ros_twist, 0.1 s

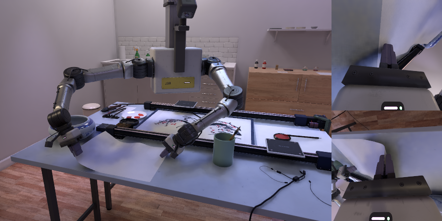R 466 -562 825, 20 37 -91, -44 -79 -42, 2. L 467 -166 776, -33 -60 -73, -36 -63 69, 0. Base. Camera 1481 -357 1333, -93 19 -31, 20 98 0

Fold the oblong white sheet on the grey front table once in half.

right_twist: {linear: {x: 0.051, y: 0.073, z: 0.099}, angular: {x: -0.40, y: 0.29, z: 0.00}}
right_gripper: {position: 0.000}
left_twist: {linear: {x: 0.000, y: 0.000, z: 0.000}, angular: {x: 0.00, y: 0.00, z: 0.00}}
left_gripper: {position: 0.000}
cmd_vel: {linear: {x: 0.000, y: 0.000}, angular: {z: 0.00}}
